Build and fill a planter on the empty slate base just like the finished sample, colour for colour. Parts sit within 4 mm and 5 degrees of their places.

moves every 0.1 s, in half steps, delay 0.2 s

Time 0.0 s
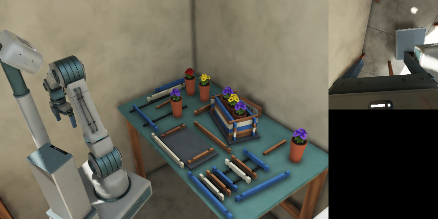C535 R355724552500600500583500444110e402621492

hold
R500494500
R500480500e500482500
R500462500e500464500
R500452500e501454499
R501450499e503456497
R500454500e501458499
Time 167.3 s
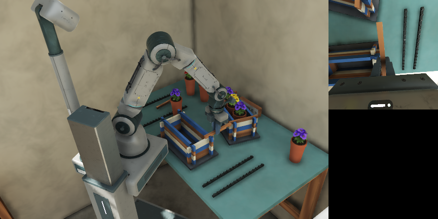C535 R539736529500600500553500415011e486613507

R427524491
R459530497
R486526499
R497516500
hold
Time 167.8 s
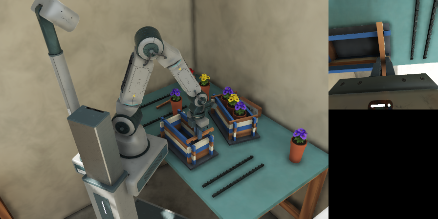C535 R520741527500600500553500415011e477608509

R500500500
hold
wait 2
R503504500
R506510500500498500500
R506516500
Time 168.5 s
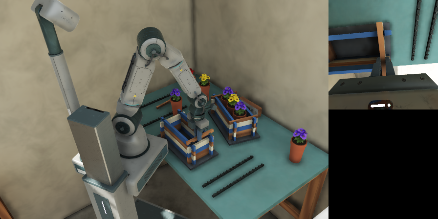C535 R520742527500600500553500415011e478609509

R500518500
R499518501
R500516500
R500516500
R500514500
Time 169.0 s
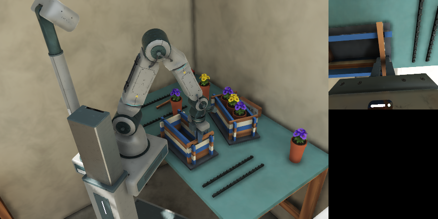C535 R521747527500600500554500416011e482611509

R500510500
hold
hold
R500500500
hold
hold
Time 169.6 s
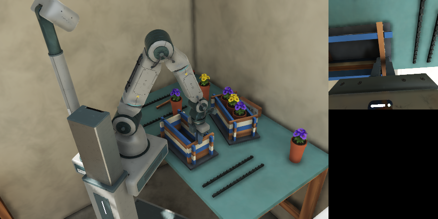C535 R521749527500600500554500416011e485612510

hold
R500500500500500500514
R500500500500500500513
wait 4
R500478500
R499454501
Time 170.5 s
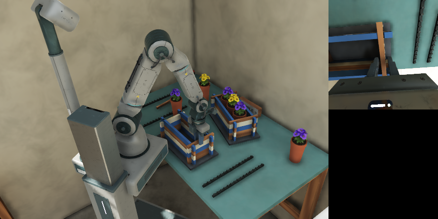C535 R521749527500600500554500416024e485612510

R495430510
R492418524500498500500
R485418549
R477426573500498500500
R470442589500496500500
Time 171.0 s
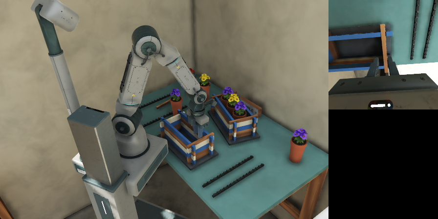C535 R520735529500600500554500416024e471606510

R469460599
R465476605
R465486607501498501500
R467494609501496501500
R465498607
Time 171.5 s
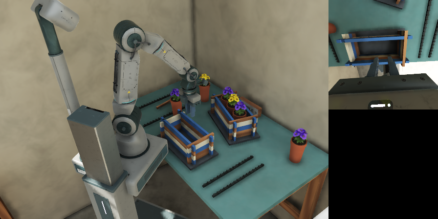C535 R512722552501600500556499417024e458603518

R464500609500498500500
R464500609500498500500e550516531
R464502609501496501500
R467502609501498501504
R464502609500498500500
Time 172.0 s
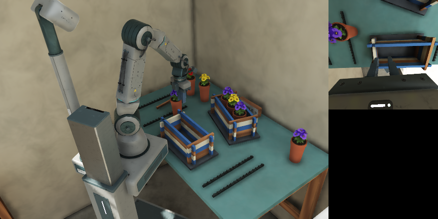C535 R502721581500600499558499418024e466605524

R462502610500498500500
R464506609501496499497
R465512607
R465518607501498501500
R465522607501498501500
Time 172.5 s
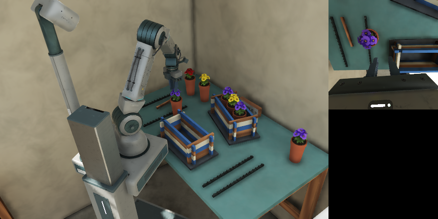C535 R493721609500600499560499420025e477612540

R465532605500496500500e522554583
R466542599
R467554595501498499504
R471564586503498500500
R475580574503496500497
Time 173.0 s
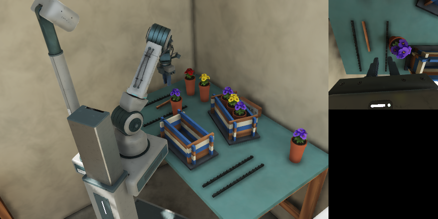C535 R483728637500600499562499421025e483625562

R482592560
R488592541501498499500
R493584522e507556540
R497564508
R500546503501498501500
